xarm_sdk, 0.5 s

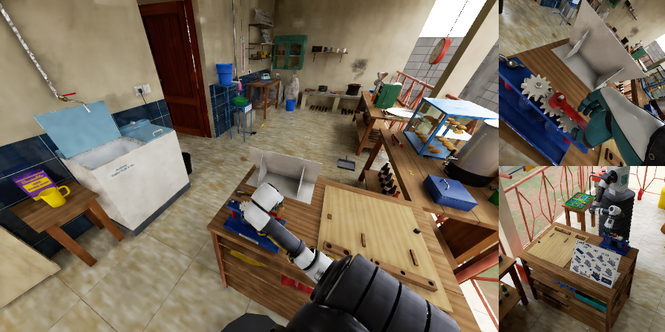R 361 -424 969, -6 -2 -100, 53 -85 -1, 35, tips 15 22 124, 21 72 125, 4 71 125, -12 71 122, -28 73 109. Base. Head -40 36. Camera 59 -61 1547, 62 -52 -59, -64 -76 0
arm.set_servo_cartesian([360.9, -423.9, 969.3, -179.3, 3.8, 31.9])
arm.set_gripper_position(308)
arm.move_thumb(15.3, 21.8, 124.2)
arm.move_index(20.9, 71.6, 125.1)
arm.move_middle(4.1, 71.5, 125.5)
arm.move_ring(-12.4, 71.5, 121.7)
arm.move_little(-27.6, 73.3, 109.2)
base.move(0.0, 0.0, 0.0)
head.move(-40.1, 35.5)

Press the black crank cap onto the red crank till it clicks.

arm.set_servo_cartesian([361.4, -425.8, 996.6, -179.3, 3.8, 31.9])
arm.set_gripper_position(310)
arm.move_thumb(15.4, 21.4, 124.0)
arm.move_index(21.0, 71.7, 125.1)
arm.move_middle(4.1, 71.6, 125.4)
arm.move_ring(-12.7, 71.4, 121.8)
arm.move_little(-27.5, 73.8, 109.1)
